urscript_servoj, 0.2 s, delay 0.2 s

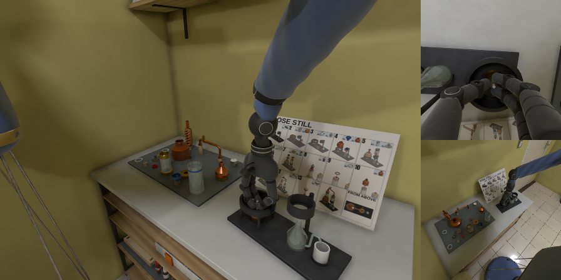R joints 88 64 -121 107 -57 -10 50, 614 -473 77, 1 2 -100, 17 99 2, 1, tips 0 -13 177, 15 12 178, -15 11 178. Torso joints 841. Base. Camera 102 -747 535, 68 62 -38, 65 -75 -5
servoj([1.5323, 1.1126, -2.1181, 1.8685, -0.9965, -0.1749, 0.8765])
rq_move(253)
set_thumb([0.000, -0.013, 0.177])
set_index([0.015, 0.012, 0.178])
set_middle([-0.015, 0.011, 0.178])
set_torso([0.841])
set_base([0.000, 0.000, 0.0000])

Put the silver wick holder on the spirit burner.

servoj([1.5379, 1.0943, -2.1210, 1.8669, -1.0262, -0.1880, 0.8907])
rq_move(255)
set_thumb([0.000, -0.009, 0.176])
set_index([0.015, 0.009, 0.177])
set_middle([-0.015, 0.009, 0.177])
set_base([0.000, 0.000, 0.0001])
